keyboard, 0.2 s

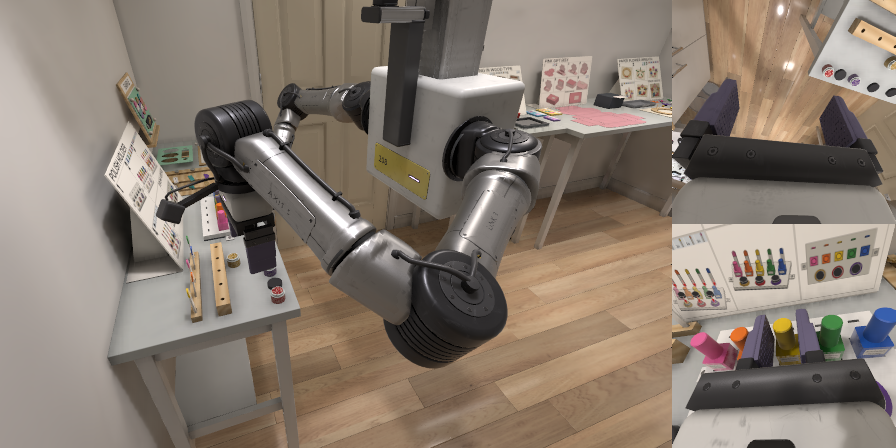R -368 532 995, -93 11 -34, -35 0 94, 28. L -129 316 443, 0 100 0, -47 0 88, 94. Base. Camera 601, 0 53 85, 100 0 0

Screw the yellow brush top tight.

R> l1 z6
